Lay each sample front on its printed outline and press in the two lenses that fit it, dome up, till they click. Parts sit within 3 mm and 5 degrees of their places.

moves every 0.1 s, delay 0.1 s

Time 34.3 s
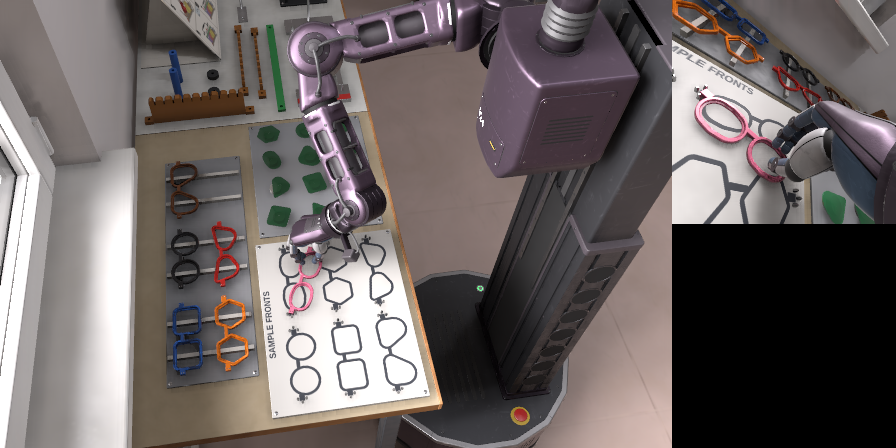C555 R490771428501600500401501515009t513528604i520549605m505550605r491534556l482533550e494686474

Rt500504500i500495500m500496500
Rt500504500i500495500m500495500
Rt500504500i500496500m500496500
Rt500500501i501502501m500496499
Rt499487503i501518503m499491490
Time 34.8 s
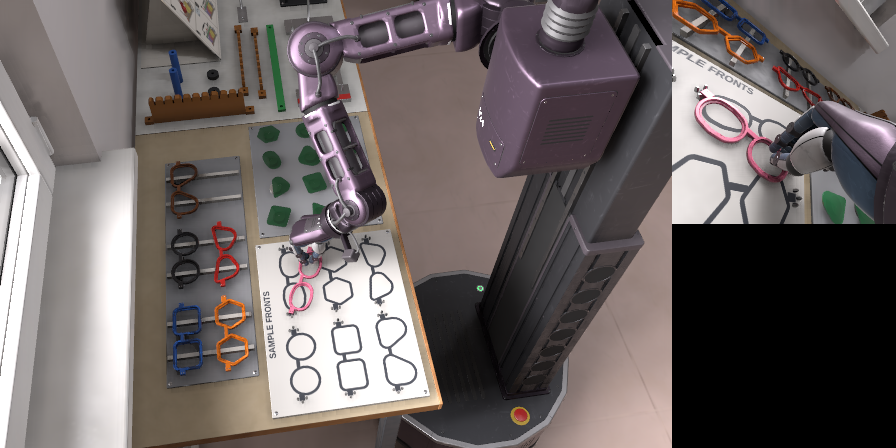C555 R490771428501600500401501515000t513533605i520543606m505544605r491534556l482533550e494686474

Rt499471502i498532502m499488474
Rt500463498i492539497m499494465
Rt501471496i493528495m501502471
Rt500482496i495515496m501504485
Rt500492498i498507498
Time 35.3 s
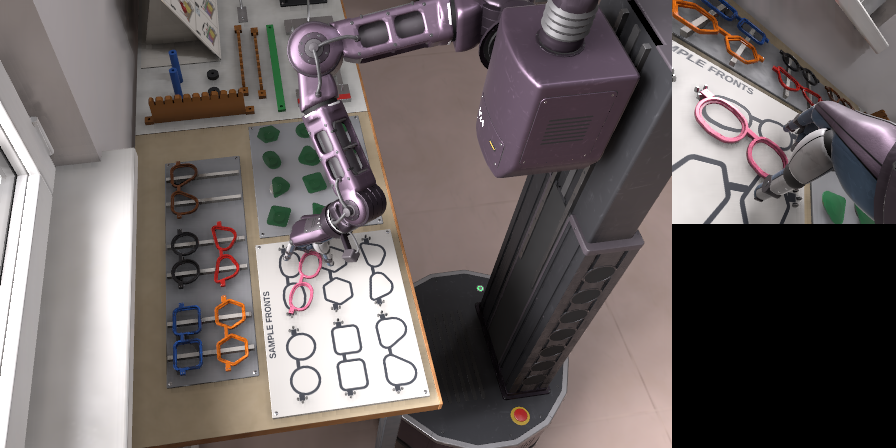C555 R490771428501600500401501515053t513495605i514584606m505535566r491534556l482533550e494686474

Rm500501498
hold
Rt500503501i499497501
R501499499500498500500t500509500i499490499
R501499498500494500500t500511496i500485492
R500499497500490500500t500512492i500487488
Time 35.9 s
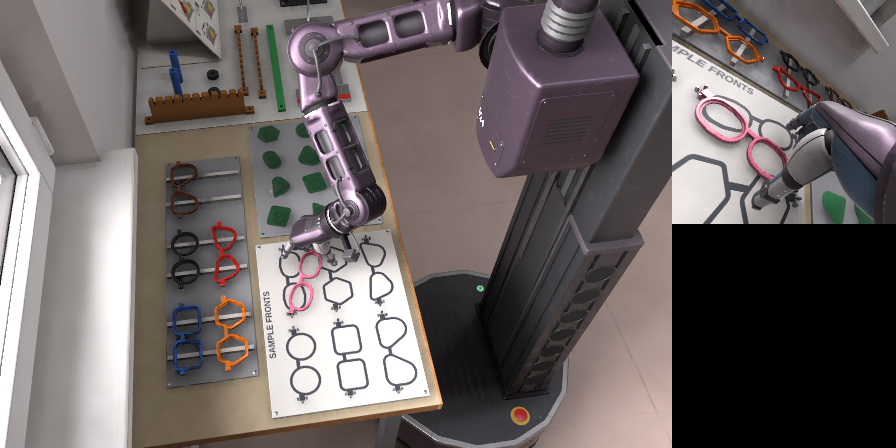C555 R490771428501600500401501514055t512493604i512584605m505537562r491534556l482533550e494686474

R500499497500487500500t501511487i501490488
R501499497500485500500t501511490i501490494
R502500497500483500500t500511494i500497498
R501500496500483500500t500505498i500497500e499500511
R501499496500483500500i501496499m500500499r500500499l500500499e500504516
